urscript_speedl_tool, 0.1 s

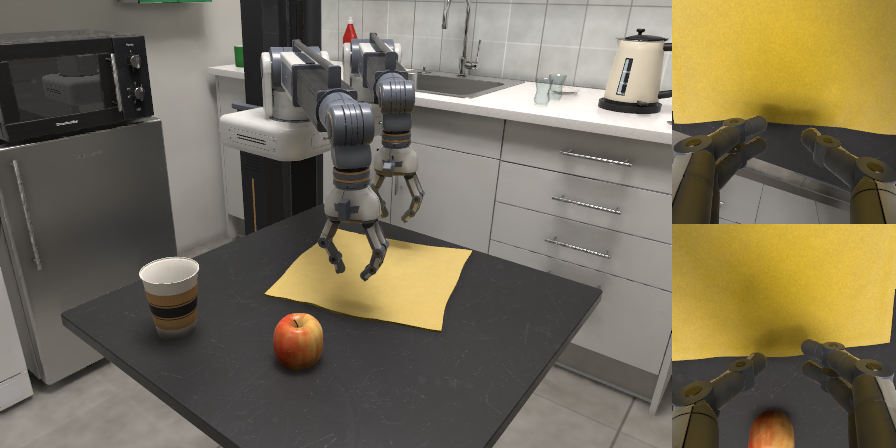R 33 437 833, 4 100 -2, 93 -5 -37, 31, tips 0 -25 146, 12 24 147, -12 24 147. L 131 439 1089, 4 100 -1, -93 4 37, 31, tips 0 25 145, 12 -24 146, -12 -24 146. Camera 518, 0 39 92, 100 -1 0

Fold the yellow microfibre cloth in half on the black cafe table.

speedl(in_tool([-0.001, 0.000, 0.019, 0.00, 0.00, 0.00]), a=5) # right
rq_move(191) # right
set_thumb([0.000, 0.000, 0.000]) # right
set_index([0.000, 0.000, 0.000]) # right
set_middle([0.000, 0.000, 0.000]) # right
speedl(in_tool([0.004, -0.005, 0.022, 0.00, 0.00, 0.00]), a=5) # left
rq_move(191) # left
set_thumb([0.000, 0.000, 0.000]) # left
set_index([0.000, 0.000, 0.000]) # left
set_middle([0.000, 0.000, 0.000]) # left
